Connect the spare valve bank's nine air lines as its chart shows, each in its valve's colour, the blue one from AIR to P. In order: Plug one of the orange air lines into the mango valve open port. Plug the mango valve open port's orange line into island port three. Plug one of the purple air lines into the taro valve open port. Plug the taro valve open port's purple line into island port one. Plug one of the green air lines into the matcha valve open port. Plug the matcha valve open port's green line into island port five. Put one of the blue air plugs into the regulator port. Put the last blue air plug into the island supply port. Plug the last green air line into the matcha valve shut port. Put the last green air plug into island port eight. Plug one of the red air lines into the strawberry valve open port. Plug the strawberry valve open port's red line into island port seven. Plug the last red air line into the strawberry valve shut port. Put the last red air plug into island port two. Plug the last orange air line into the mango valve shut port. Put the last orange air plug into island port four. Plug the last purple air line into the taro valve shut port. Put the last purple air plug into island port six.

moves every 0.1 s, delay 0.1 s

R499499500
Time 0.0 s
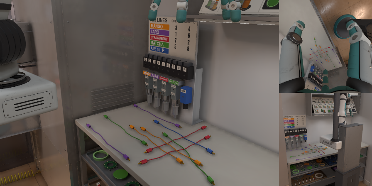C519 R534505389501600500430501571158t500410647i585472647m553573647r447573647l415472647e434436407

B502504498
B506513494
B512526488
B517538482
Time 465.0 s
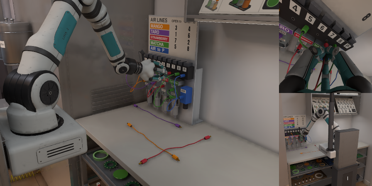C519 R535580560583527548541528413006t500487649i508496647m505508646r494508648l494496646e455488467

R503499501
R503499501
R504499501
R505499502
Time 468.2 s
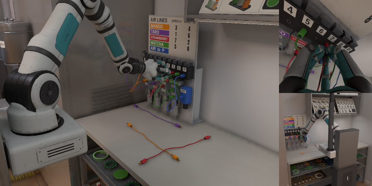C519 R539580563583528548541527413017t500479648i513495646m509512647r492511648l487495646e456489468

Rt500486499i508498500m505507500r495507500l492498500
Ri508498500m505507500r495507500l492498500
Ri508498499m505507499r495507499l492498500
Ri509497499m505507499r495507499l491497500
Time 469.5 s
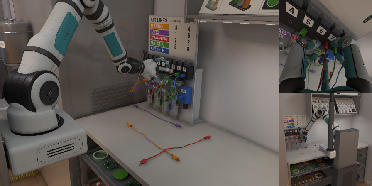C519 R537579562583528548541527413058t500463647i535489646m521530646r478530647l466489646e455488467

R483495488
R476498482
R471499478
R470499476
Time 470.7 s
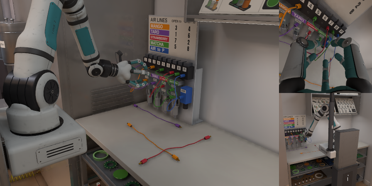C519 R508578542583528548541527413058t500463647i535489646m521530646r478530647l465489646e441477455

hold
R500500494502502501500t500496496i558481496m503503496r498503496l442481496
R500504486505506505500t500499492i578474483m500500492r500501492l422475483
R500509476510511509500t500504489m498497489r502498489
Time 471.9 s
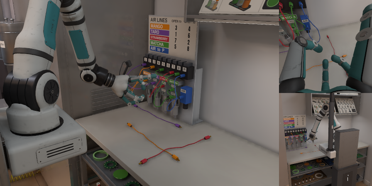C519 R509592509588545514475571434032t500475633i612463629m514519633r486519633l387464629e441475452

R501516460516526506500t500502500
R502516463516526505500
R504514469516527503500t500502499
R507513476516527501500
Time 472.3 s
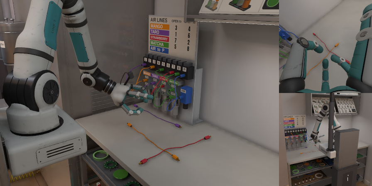C519 R510600491585552492449580469029t500477633i613463629m514519633r487518633l387464629e443476453

R509512484517526500500
R512510490517526499500
R514508494517526498500
R515508498518526497500
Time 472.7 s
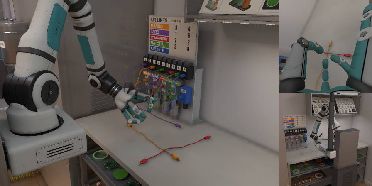C519 R513605483578557473444582513029t500478633i613463629m514519633r487518633l387464629e447479457

R517507502518525496500
R518506505518525495500
R519506506518525494500
R519506508518524494500
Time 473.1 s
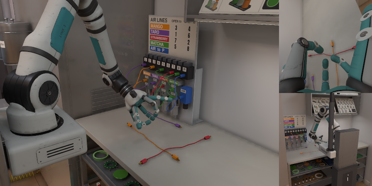C519 R520609484568562461462576554029t500478633i613463629m514519633r487518633l387464629e454483461

R519506509518524494500
R520506509517525494500
R520505508517525494500
R520505509517524493500
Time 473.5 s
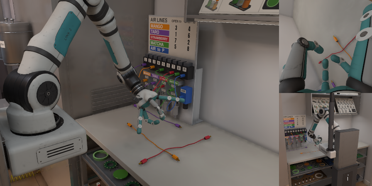C519 R529612488558567454495559580029t500478633i613463629m514519633r487518633l387464629e461489464

R520506509517525493500
R520506509517525493500
R521505508517525493500
R521505508516526493500
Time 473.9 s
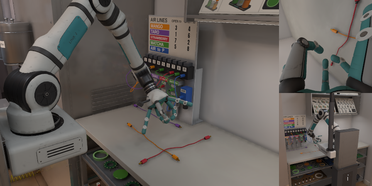C519 R537616492547574452533536587029t500478633i613463629m514519633r487518633l387464629e468494466

R521506509516526494500
R521506509516526494500
R521506508515526494500
R520506508515526494500
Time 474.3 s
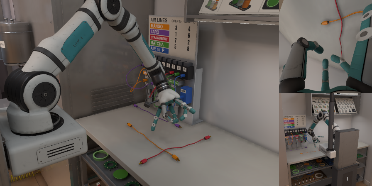C519 R548619498534583455572508569029t500478633i613463629m514519633r487518633l387464629e477501467

R521506508515526494500
R521506509514527494500
R521506509514527495500
R521506509514527495500
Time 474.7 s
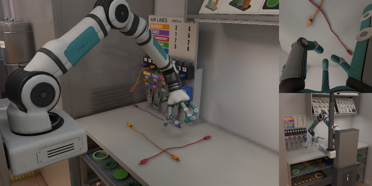C519 R556622502525588460592491538029t500478633i613463629m514519633r487518633l387464629e482506467

R522506508514527496500
R522507508514527496500
R522507509514528497500
R522506509513528497500
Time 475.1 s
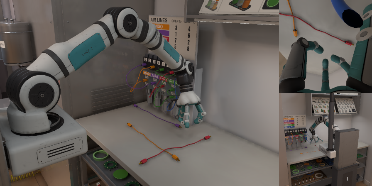C519 R565625506516594471598482494029t500478633i613463629m514519633r487518633l387464629e489514466

R522506508513528498500
R522507508513528498500
R522507509513528499500
R521507509513527500500
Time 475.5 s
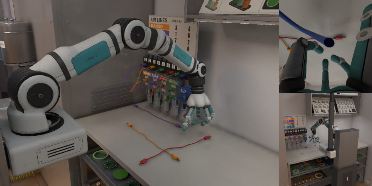C519 R576629512508599486582485445029t500478633i613463629m514519633r487518633l387464629e498525464

R519506507512524500500
R516505505510519500500
R512503504507515500500
R508502502505510501500
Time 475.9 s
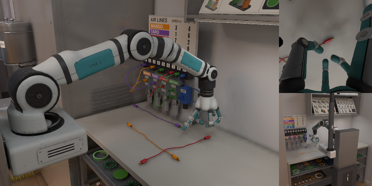C519 R583632516506600498561495421029t500478633i613463629m514519633r487518633l387464629e501531463

R504500500503505501500
R501500498
hold
hold
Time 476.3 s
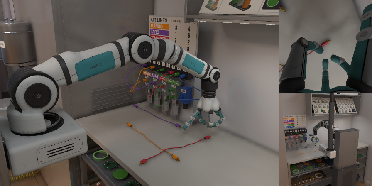C519 R585632517506600502554499416029t500478633i613463629m514519633r487518633l387464629e502533462

R500515497
R500530497500502502500
R500537497
R501534497500503502500
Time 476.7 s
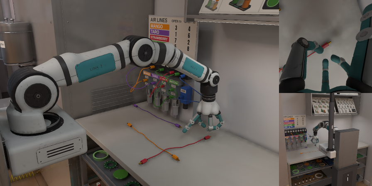C519 R585639517507600503554499416029t500478633i613463629m514519633r487518633l387464629e503537463

R501527495
R501519493
R501513493
R502510493
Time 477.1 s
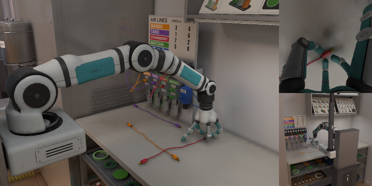C519 R585648519511599505555498417029t500478633i613463629m514519633r487518633l387464629e503541464

hold
hold
R502496492
R502484492
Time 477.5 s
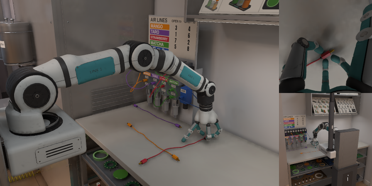C519 R585648518511599505556498417029t500478633i613463629m514519633r487518633l387463629e503541464

R502477493
R500475495
R500472496
R499473496
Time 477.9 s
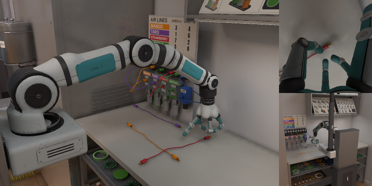C519 R586639517509600503554498416029t500478633i613463629m514519633r487518633l387463629e502535463

R500481497
hold
hold
hold
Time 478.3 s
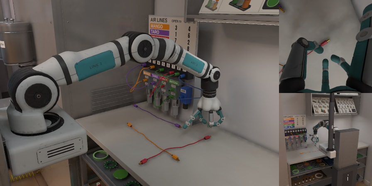C519 R585632517507600502553499415029t500478633i613463629m514519633r487518633l387463629e502533462

R499509498500504502500t500499500r499501500
R499520498500507502500
R500525497501509502500
R500524497501509502500
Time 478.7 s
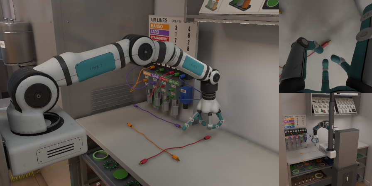C519 R585636517506600502549499413030t500477633i613463629m514519633r486518633l387463629e502536463

R501526496500510502500
R502528495500510504500
R502524493500509506500
R503520491
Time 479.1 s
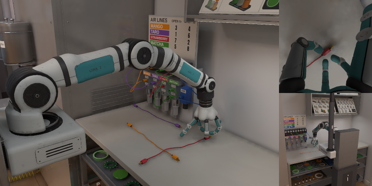C519 R584645519511599504542499409030t500477633i613463629m514519633r486519633l387463629e502539464

hold
hold
hold
hold
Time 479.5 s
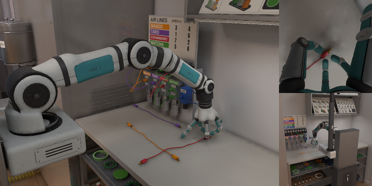C519 R586645520515599506541499409030t500477633i613463629m514519633r486519633l387463629e502538464

hold
R496512487
R494503488
R494497490
